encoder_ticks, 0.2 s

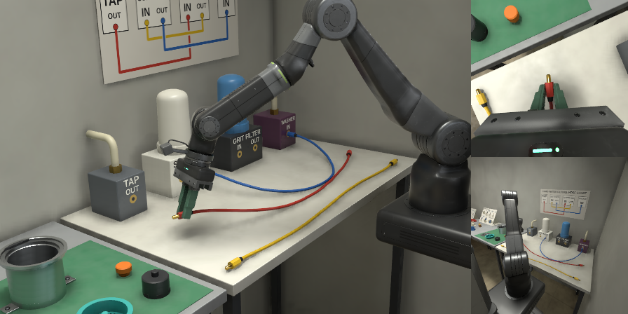R joints -54 51 70 11 41 -29, 474 506 69, 9 33 -94, 97 -26 0, 16. Torso joints 480. Camera -518 1388 640, 65 -70 -31, -74 -67 -3
1436,2629,2843,2175,2511,1723,16,480

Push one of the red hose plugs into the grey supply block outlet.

1437,2635,2834,2111,2499,1891,0,480
